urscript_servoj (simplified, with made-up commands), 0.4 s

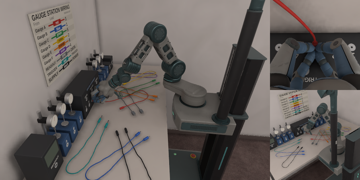R joints 40 -72 25 126 23 -12 -17, 659 34 921, 74 0 -67, 48 71 52, 4, tips 0 -14 155, 14 0 155, 0 9 153, -9 0 152. Torso joints 589. Base. Camera 287 956 1566, 11 -85 -52, -99 -13 0
servoj([0.6934, -1.2490, 0.4373, 2.1915, 0.4068, -0.2155, -0.2980])
rq_move(249)
set_thumb([0.000, -0.014, 0.155])
set_index([0.014, 0.000, 0.155])
set_middle([0.000, 0.009, 0.153])
set_ring([-0.009, 0.000, 0.152])
set_torso([0.589])
set_base([0.000, 0.000, 0.0000])

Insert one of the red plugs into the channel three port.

servoj([0.7175, -1.2909, 0.4415, 2.1980, 0.4330, -0.2418, -0.2724])
rq_move(229)
set_thumb([0.000, -0.022, 0.157])
set_index([0.022, 0.000, 0.157])
set_middle([0.000, 0.022, 0.157])
set_ring([-0.022, 0.000, 0.157])
set_torso([0.587])
set_base([0.000, 0.000, -0.0002])
